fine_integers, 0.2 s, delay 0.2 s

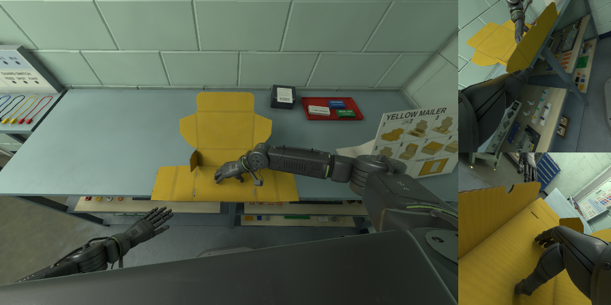R 407 -44 813, 1 3 -100, 11 99 3, 81, tips 12 -11 102, 18 89 104, 3 90 105, -11 90 102, -24 87 86. L 248 238 798, 10 -10 -99, -70 70 -14, 23, tips 46 -88 62, 23 -120 81, 4 -126 89, -15 -122 82, -33 -103 72. Base. Head -7 56. Camera 120 -8 1458, 55 -7 -83, -12 -99 0
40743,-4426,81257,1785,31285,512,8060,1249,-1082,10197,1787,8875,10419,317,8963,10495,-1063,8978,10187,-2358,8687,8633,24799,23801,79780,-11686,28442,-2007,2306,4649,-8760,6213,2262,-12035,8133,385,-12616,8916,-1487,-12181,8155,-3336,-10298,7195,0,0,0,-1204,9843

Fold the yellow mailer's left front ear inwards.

40480,-4552,80445,1755,31386,397,7252,1371,-513,10276,1791,8870,10422,458,8167,10666,-1058,8962,10191,-2391,8779,8581,28426,20430,81124,-11932,28984,-1709,2354,4720,-8756,6228,2266,-12041,8101,388,-12939,8485,-1504,-12191,8165,-3340,-10298,7194,0,4,3,-1200,9839
